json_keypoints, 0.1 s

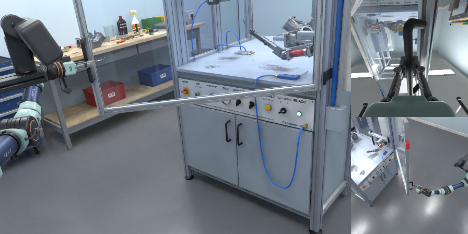R 564 582 1159, 98 17 -9, -17 99 0, 15. Base. Camera 58 -745 1437, 52 76 -38, 79 -60 -12
{"arm": {"points": [446.4, 561.4, 1169.1, 567.1, 564.8, 1158.7, 561.2, 598.8, 1158.6]}, "base": [0.0, 0.0, 0.000]}

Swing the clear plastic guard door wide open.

{"arm": {"points": [443.2, 561.4, 1169.6, 562.8, 570.9, 1158.9, 559.3, 591.8, 1158.9]}, "base": [-30.2, -38.8, -0.008]}
